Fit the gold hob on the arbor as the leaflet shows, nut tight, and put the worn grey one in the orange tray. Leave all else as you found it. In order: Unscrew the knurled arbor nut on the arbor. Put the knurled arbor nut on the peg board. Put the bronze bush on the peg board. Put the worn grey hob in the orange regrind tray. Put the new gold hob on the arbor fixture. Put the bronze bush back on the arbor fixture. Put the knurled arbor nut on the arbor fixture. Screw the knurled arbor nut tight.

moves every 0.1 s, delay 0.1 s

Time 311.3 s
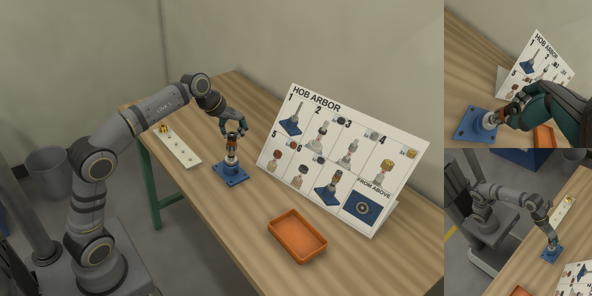C541 R513653443499600500598501522024t513521604i520558605m505557605e431626385

R502500500501476500500
R502500500501476500500
R502500500500477501500
R501500500500477500500
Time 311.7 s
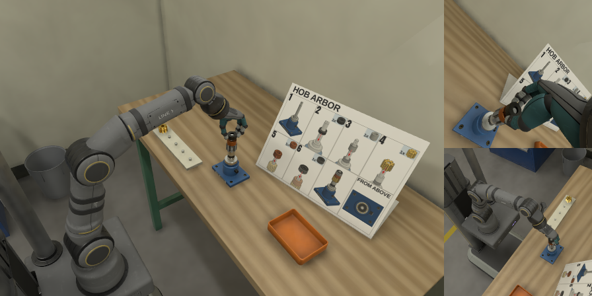C541 R514653443499600500588501548024t513520605i520557605m505557605e431626383

R501500500500476500500
R500500500500476500500
R501500500500476501500
R501500500500476501500i500498499m500497499
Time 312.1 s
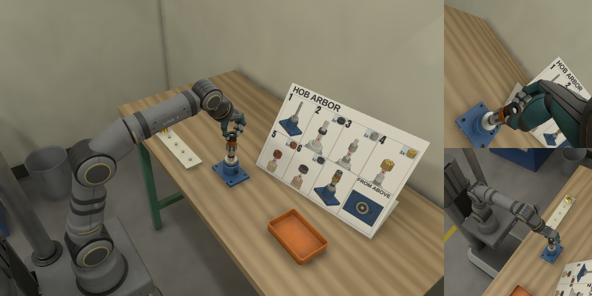C541 R513653444499600500571501570024t513520605i520557605m505557605e433626382

R501500500500476501500
R500499500500476500500
R500498500500477500500
R500498500500479500500
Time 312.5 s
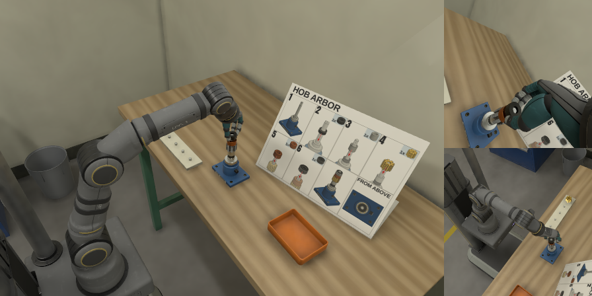C541 R513653444499600499549501587024t513520605i520557605m505557605e437627383

R500498500500483501500
R501499500500488501500
R501500500500493501500
hold
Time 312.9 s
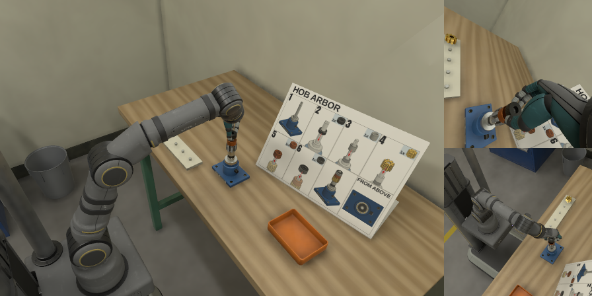C541 R513653444499600499529501596024t513521604i520558605m505557605e442629384

R500500500500499500500
hold
hold
hold
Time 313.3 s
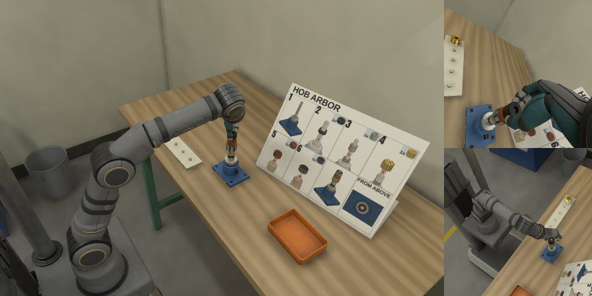C541 R513653444499600499526501596024t513521604i520558605m505557605e442630384

hold
R500494501500501500500
R500487501500503500500
R498478502500505500500
R495474503500507500500
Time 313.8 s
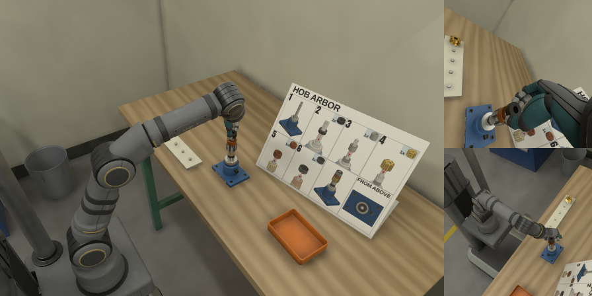C541 R513651444499600499527501596024t513521604i520557605m505557605e443630384

R485479506500509500500
R476487511500510500500
R467497515500510500500
R464504516500510500500
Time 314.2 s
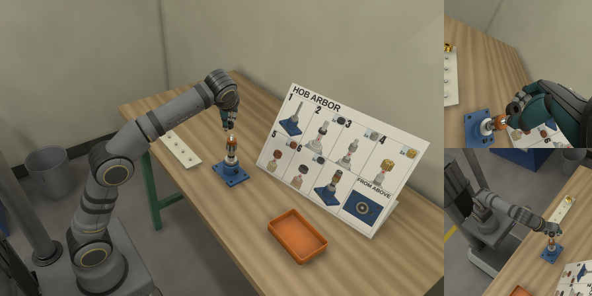C541 R509644446499600499536501593024t513521604i520558605m505558605e440629385

R464507517500510500500
R464508518500510500500
R464507518500510500500
R464508518500510500500
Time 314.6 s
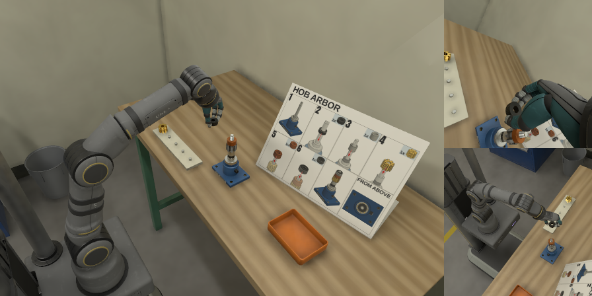C541 R497646452499600499547501588024t513521604i520558605m505558605e429625381

R465509517500510500500
R467512517500510500500
R471518516500510500500
R476526514500511500500
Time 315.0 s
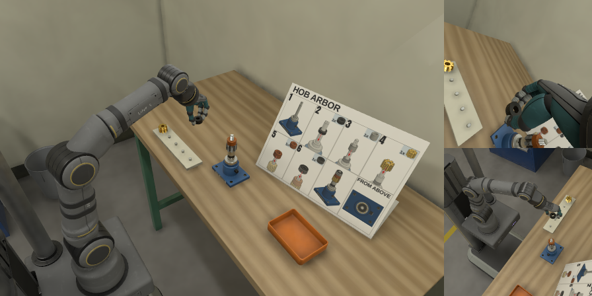C541 R485649458499600499557501582024t513521604i520558605m505558605e423624378

R479533512500511500500
R482538511500510500500
R483537511500510500500
R485536511500510500500
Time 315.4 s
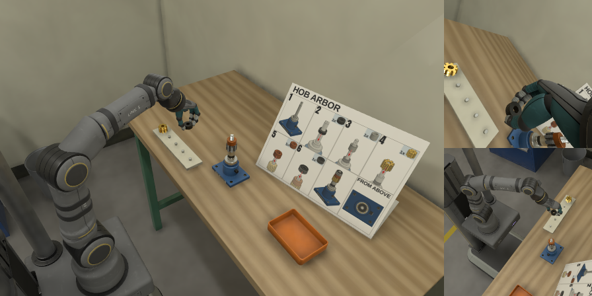C541 R477659462499600499567501574024t513521604i520558605m505558605e419624376

R486536509500510501500
R489536506501510500500
R494535503501510500500
R498532502500509500500
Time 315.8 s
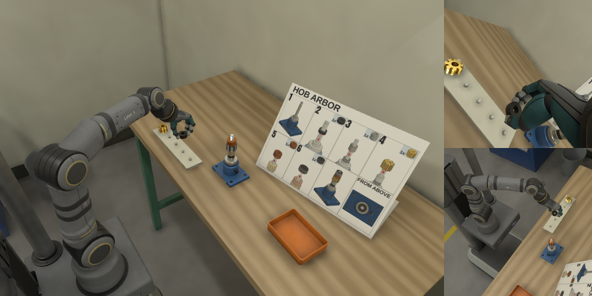C541 R472672465499600499575501566024t513521604i520558605m505558605e418624376

R501527501500507500500
R501521500500505500500
R501512500
hold
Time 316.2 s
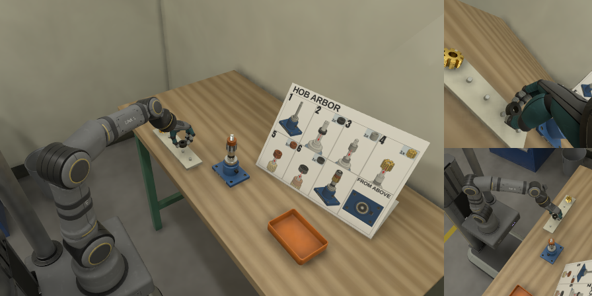C541 R472682466499600500581501558024t513521604i520558605m505558605e419624377

R501501500
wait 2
R501500500
R501501500
R501503500
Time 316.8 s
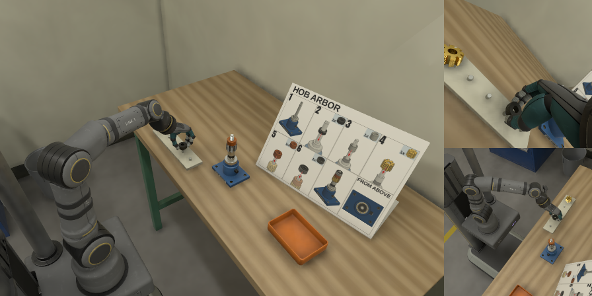C541 R472683466499600500582501558024t513521604i520558605m505558605e419624378

R501505500
R501506500
R501506501
R501507501
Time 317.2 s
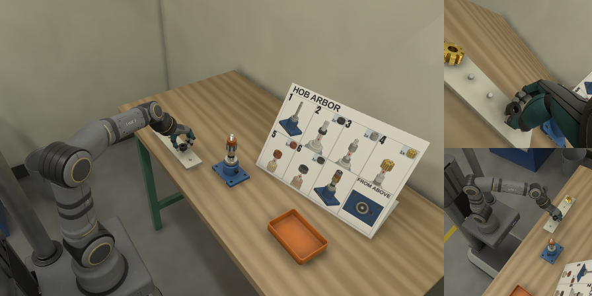C541 R472685466499600500582501558024t513521604i520558605m505558605e420624378

R501507500
R501507500
R501507500
R500506501
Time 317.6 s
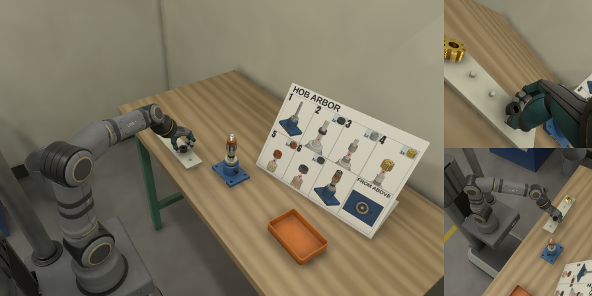C541 R472688466499600500582501558024t513521604i520558605m505558605e420624379

R501499500
hold
hold
hold
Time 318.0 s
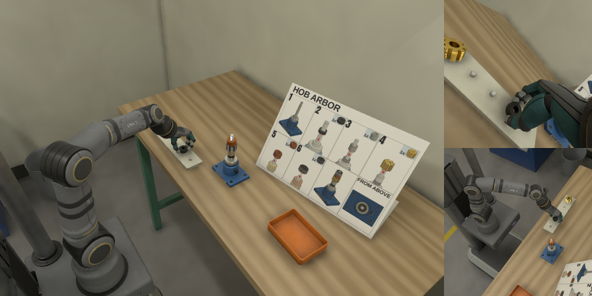C541 R472688467499600500582501558024t513521604i520558605m505558605e420624379

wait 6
R500500499
R500501499
R500502499
hold
R501502499
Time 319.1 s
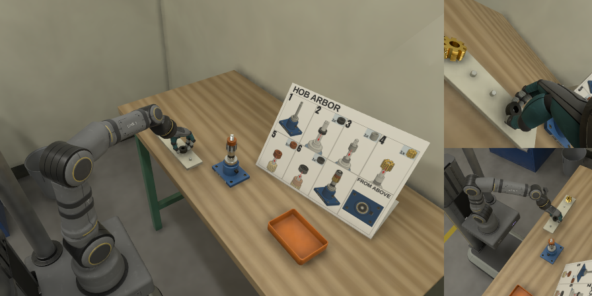C541 R472688466499600500582501558024t513521604i520558605m505558605e420624379

R501502499
R501503499
hold
R500502500
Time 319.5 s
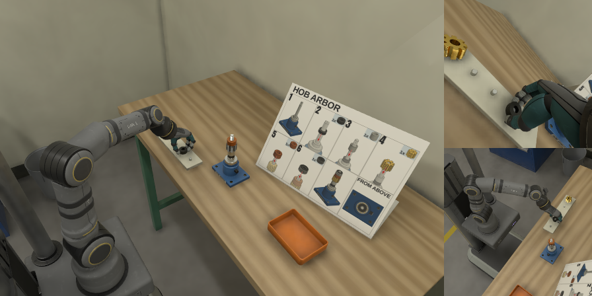C541 R472689466499600500582501558024t513521604i520558605m505558605e420624379

hold
R501500500
hold
hold
hold
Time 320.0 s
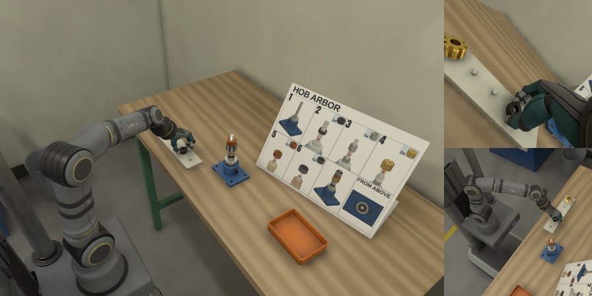C541 R472689466499600500582501558024t513521604i520558605m505558605e420624379

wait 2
Rt500507498m500496499
R500500499t500503500i500499500m500498500
Rt500499500i500501500m500501500
Rt500499500
Rt500498500i500502500m500502500
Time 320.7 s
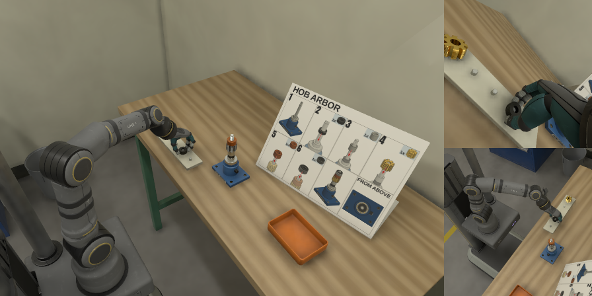C541 R471689466499600500582501558026t513520605i520559605m505559606e420624379

R501500500t500498500i500502500m500502500
Rt500496500i500504500m500504500
Rt500490500i500508500m500509500
Rt500489500i500506500m500510500
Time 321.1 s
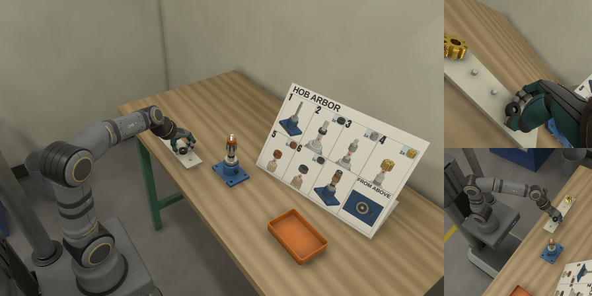C541 R471689466499600500582501558031t513518604i520562605m505562605e420624379

Rt500490499m500509499
Rt500497500
Rt500501500m500501500
Rm500497500
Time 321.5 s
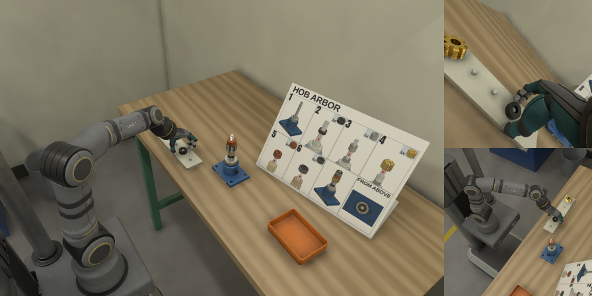C541 R471689466499600500582501558048t513508604i520567605m505572605e420624379

Rt500502500
Rm500497500
hold
hold
R500494500
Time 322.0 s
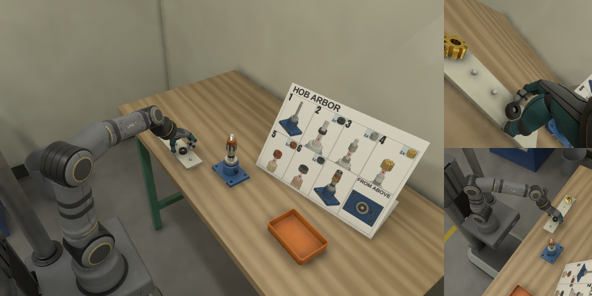C541 R471689466499600500582501558044t513510604i520567605m505568605e420624379

R500487499
R501477499
R503470498
R508463496
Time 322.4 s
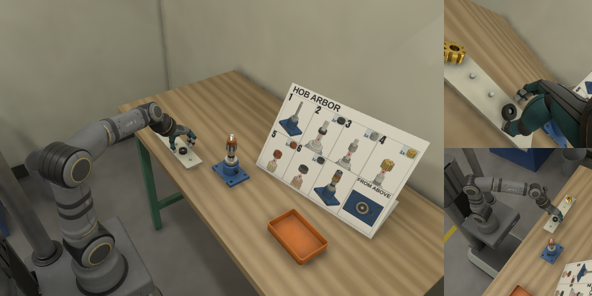C541 R471684466499600500582501558044t513510604i520567605m505568605e420624378

R512460493
R517461490
R519463489
R521464489
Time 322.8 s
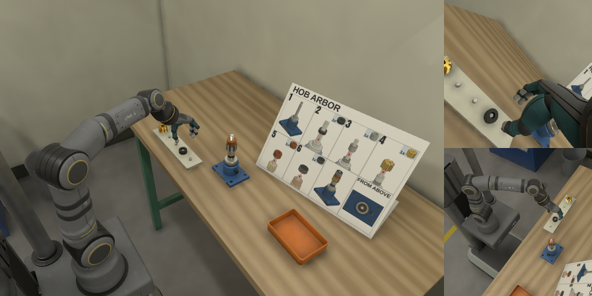C541 R475671464499600500582501558044t513510604i520567605m505568605e419624377

R522464489
R523465488
R524465487
R524465487
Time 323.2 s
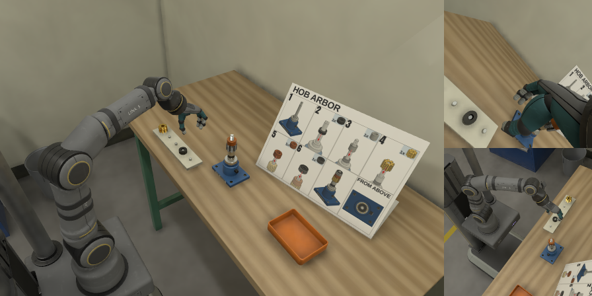C541 R482659460499600500582501558044t513510604i520567605m505568605e420624377

R525465486
R529469485
R534475483
R538484482
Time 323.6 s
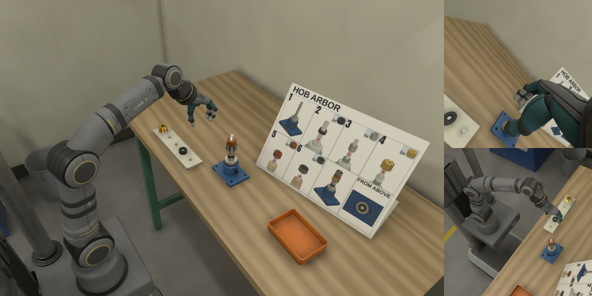C541 R491648455499600500582501558044t513510604i520567605m505568605e423624379

R540491480
R540495480
R540498480
R536507482
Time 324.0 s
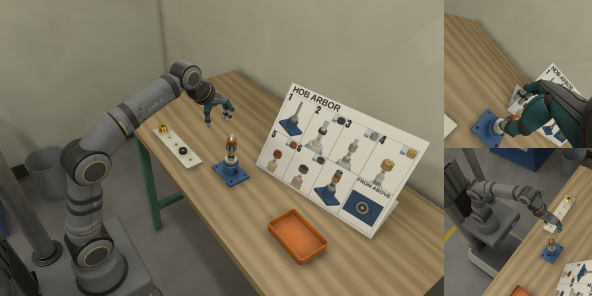C541 R504645449499600500582501558044t513510604i520567605m505568605e429625382

R530518485500501500500
R518528489
R508532493
R502528496500500500500
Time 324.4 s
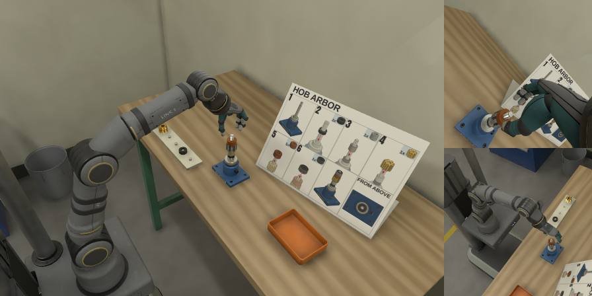C541 R513651444498600500582501557044t513510604i520567605m505568605e433626383

R500522499
R500513500
hold
hold
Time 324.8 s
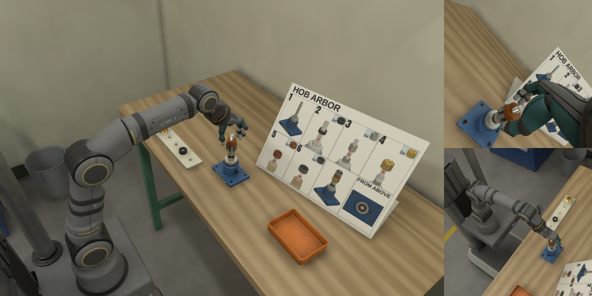C541 R513658443498600500582501557044t513510604i520567605m505568605e431626381

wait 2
R501500499t500505500i500495500m500496500
R501501499
Rt500505500i500495500m500496500
Rt500504500i500495500m500496500
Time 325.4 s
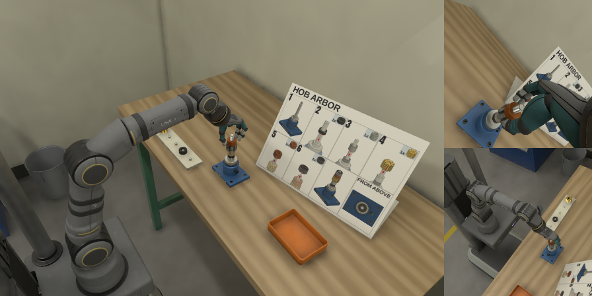C541 R513658443498600500582501557037t513514604i520563605m505564605e431625381

R501500500t500504500i500496500m500496500
Rt500504500i500496500m500496500
Rt500504500i500496500m500496500
Rt500504500i500496500m500496500
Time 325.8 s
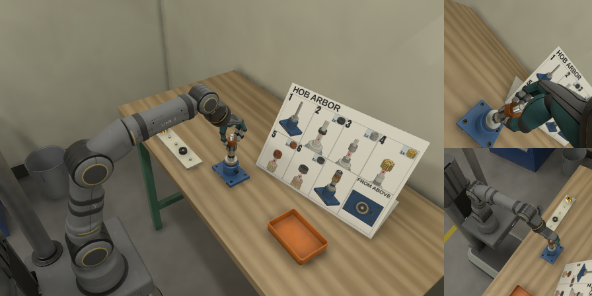C541 R513658443498600500582501557028t513518604i520558605m505560605e431626381

Rt500504500i499500500m500496500
Rt500501500i499500500m500501500
Rt500505499i499498499m500499499
Rt501509498i500495499m500497499
R501496500t501510498i500494499m500495499
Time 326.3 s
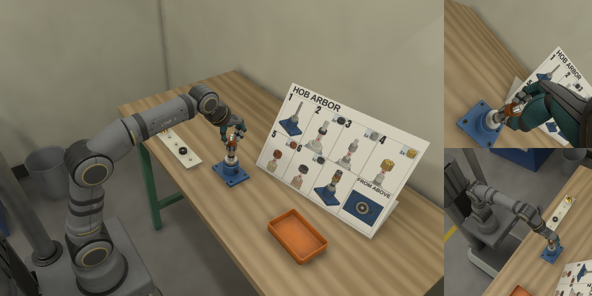C541 R513658443498600500582501557026t513520605i520558605m505559605e431626381

R501492500
R501488500t500510498i499494499m500494499
R500487499
R500487499
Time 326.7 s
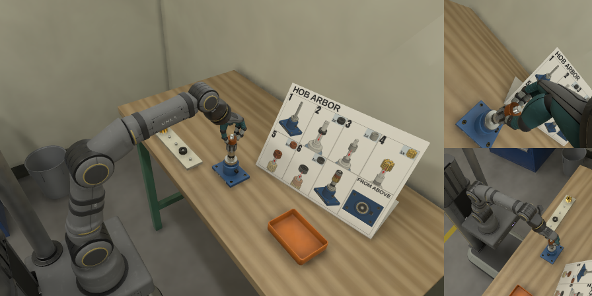C541 R513656443498600500582501557023t513521604i520556605m505557605e431626381

R501487500
R501487500
R501487500
R500486499
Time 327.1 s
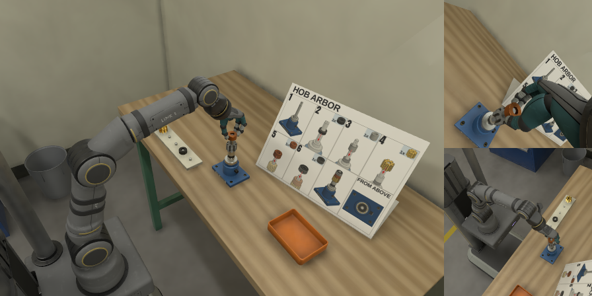C541 R513652443498600500582501557023t512521604i520556605m506557606e432626382

R499485500
R493485502
R485486506t502511498m499495498
R475493509
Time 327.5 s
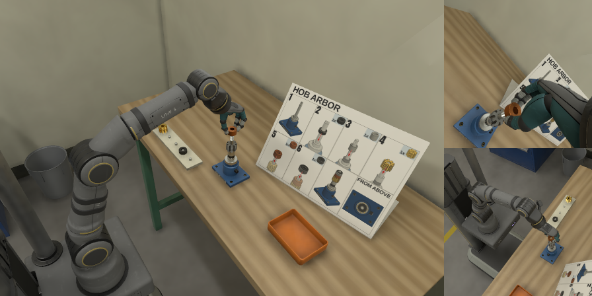C541 R513648444498600500582501557023t512521604i520556605m506557606e433626383

R467501511
R461507512
R457510513
R456513513
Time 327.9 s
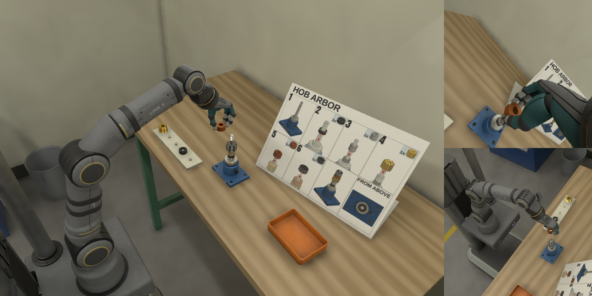C541 R503647447499600500582501557023t513521605i520556605m505557605e427625380

R456518513
R461526512
R467535512t500511497
R475541511
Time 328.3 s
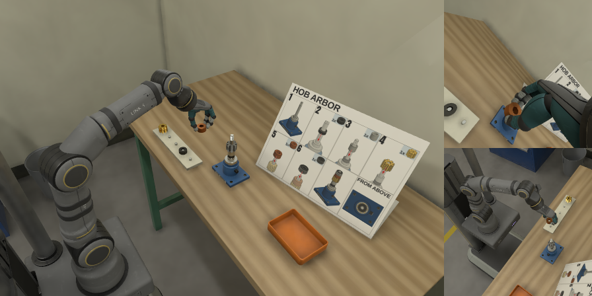C541 R488652452499600500582501557023t513521605i520556605m505557605e419624375

R480542510
R485540506
R489537504
R494534501
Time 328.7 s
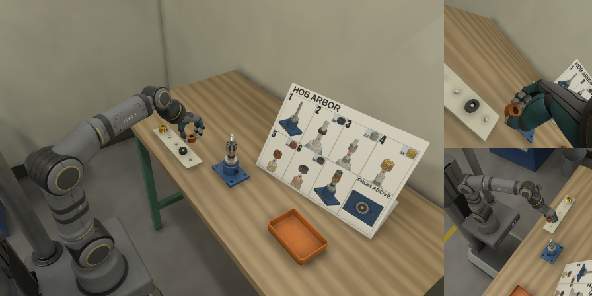C541 R480666455499600500582501557023t513521604i520556605m505557605e416624373

R497531500
R500527500
R501523500
R502517501
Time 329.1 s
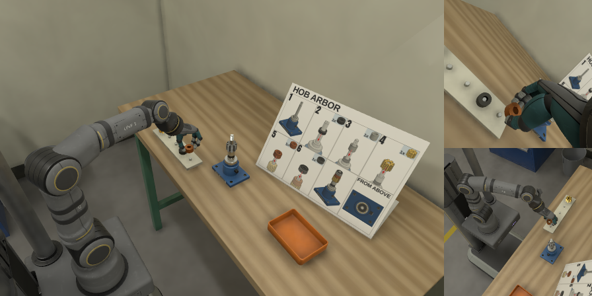C541 R478677455499600500582501557023t513521604i520556605m505557605e415624373

R501512501
R501506501
R501503500
hold
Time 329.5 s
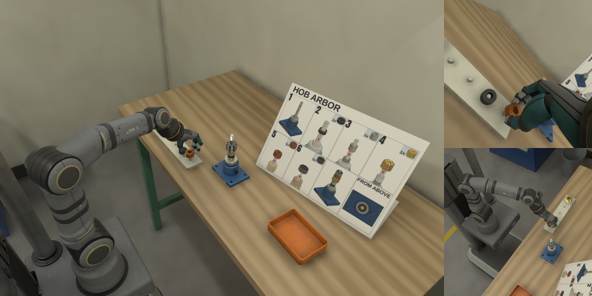C541 R478682456498600500582501557023t513521604i520556605m505557605e416624373

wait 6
R501500500
R502502501
R502503502
R502505503
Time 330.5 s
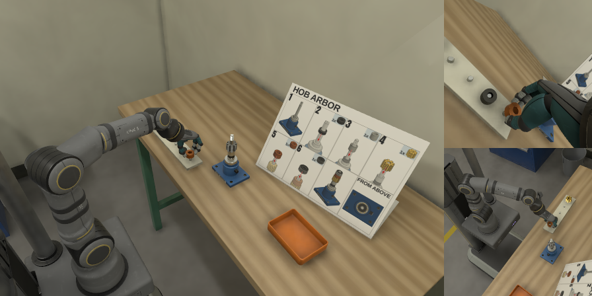C541 R479683456498600500582501557023t513521604i520556605m505557605e416624373

R502505502
R501505501t499510498
R501504500
R501503499
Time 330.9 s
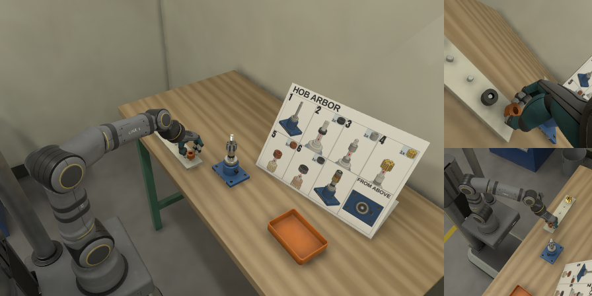C541 R479685457498600500582501557023t512521604i520556605m505557605e417624374

R502502499
R501502499
R501503500t502511498
R500503500
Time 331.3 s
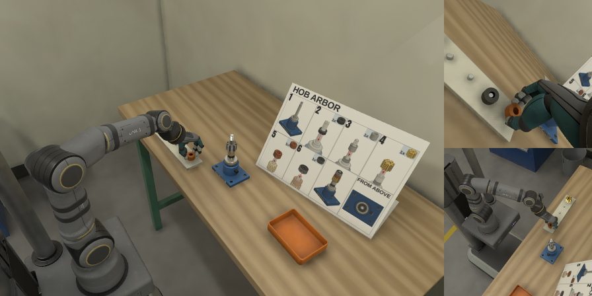C541 R479686457498600500582501557023t511521604i520556605m505557605e417624374

R501503500
R500503500
R501504500
R501504500
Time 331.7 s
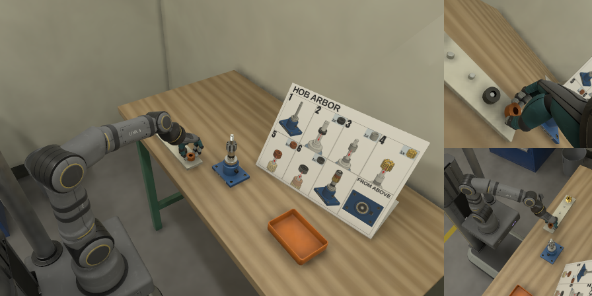C541 R479687457498600500582501557023t512520605i520556605m505557605e417624375

R501503500
R501503500
R501502500
hold
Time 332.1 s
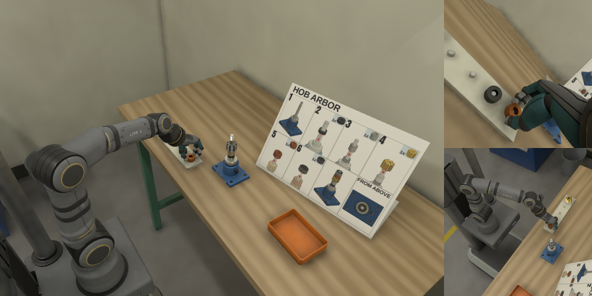C541 R479688457498600500582501557023t512520605i520556605m505557605e418624375

hold
R501501500
R501502500t501508498i500496499m500496498
Rt500503500i500499500m500499500
Rt500499500i500501500m500501500
Rt500499500i500502500m500502500
Rt500498500i500502500m500502500
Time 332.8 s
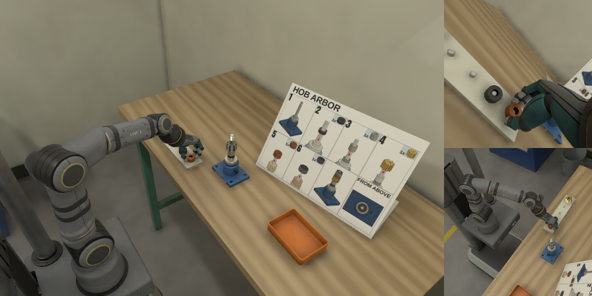C541 R479689457498600500582501557025t512519605i520556605m505557605e418624375

Rt500498500i500503500m500503500
Rt500495500i500506500m500506500
Rt501489499i500511500m500511500
Rt501488499i500510500m500509500
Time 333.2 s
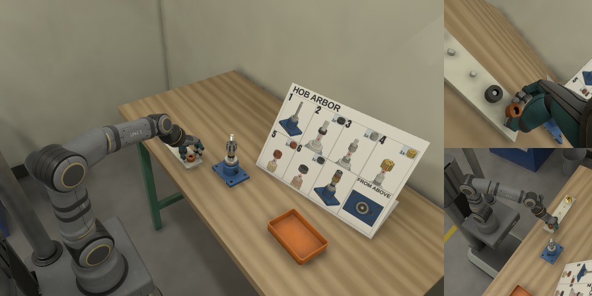C541 R479689457498600500582501557031t512517605i520560605m505561605e418624375

Rt501493499
Rt500498500m501502500
Rt500501500
hold
hold
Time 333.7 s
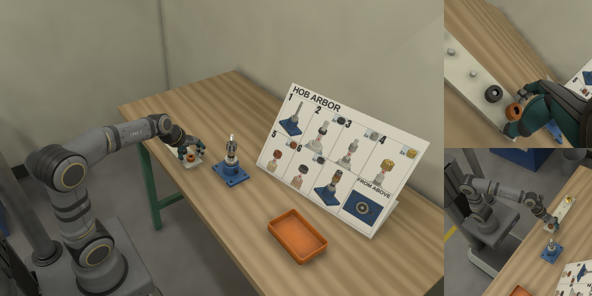C541 R479689457498600500582501557049t513508604i520570605m506570605e418624375

R501492500
R501485500
R501474499
R502467498
R506459497
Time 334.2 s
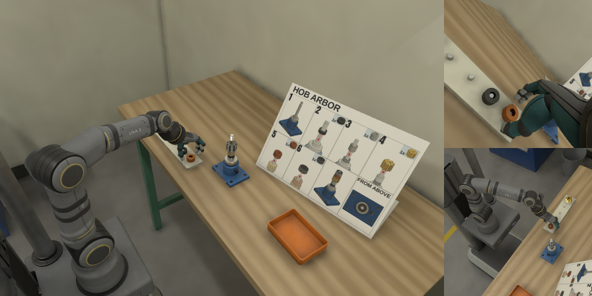C541 R479685457498600500582501557049t513508604i520570605m506570605e417624374

R511455496
R514454493
R516454492
R517454491
